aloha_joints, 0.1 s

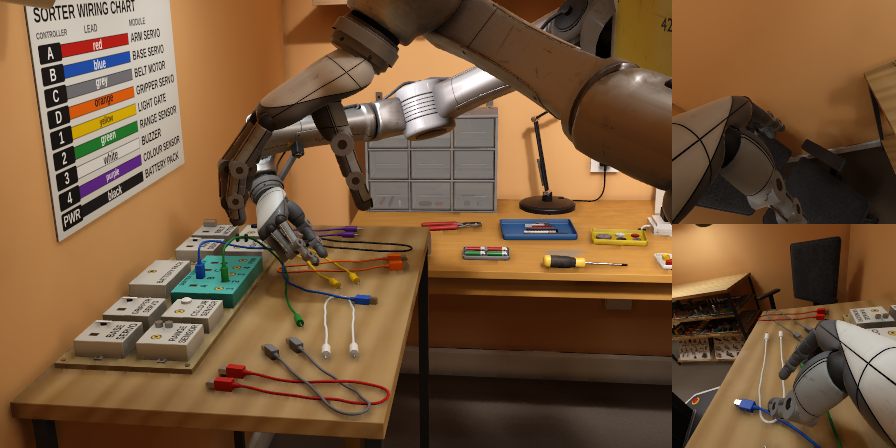R joints 32 58 -29 76 120 -91 -33, 524 -365 84, -61 36 -71, 50 86 0, 15, tips 15 29 134, 17 72 136, 7 47 80, -11 44 71. L joints 60 59 -42 124 56 -95 67, 638 218 338, 0 0 -100, -100 0 0, 104, tips 9 10 133, 25 -112 135, 6 -113 135, -11 -113 131. Torso joints 760. Base. Camera 757 989 545, -19 -94 -28, -98 21 -4
[1.053, 1.031, -0.729, 2.168, 0.969, -1.656, 1.167, 1.00, 0.009, 0.010, 0.133, 0.025, -0.112, 0.135, 0.006, -0.113, 0.135, -0.011, -0.113, 0.131, 0.563, 1.013, -0.502, 1.324, 2.100, -1.580, -0.582, 0.14, 0.015, 0.029, 0.134, 0.017, 0.072, 0.136, 0.007, 0.047, 0.080, -0.011, 0.044, 0.071, 0.760, 0.000, 0.000, 0.000]

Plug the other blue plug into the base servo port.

[1.053, 1.032, -0.729, 2.171, 0.970, -1.657, 1.168, 1.00, 0.009, 0.010, 0.133, 0.025, -0.112, 0.135, 0.006, -0.113, 0.135, -0.011, -0.113, 0.131, 0.512, 1.039, -0.491, 1.419, 2.109, -1.536, -0.551, 0.14, 0.015, 0.029, 0.134, 0.017, 0.073, 0.136, 0.007, 0.047, 0.080, -0.011, 0.043, 0.071, 0.759, 0.000, 0.000, 0.000]
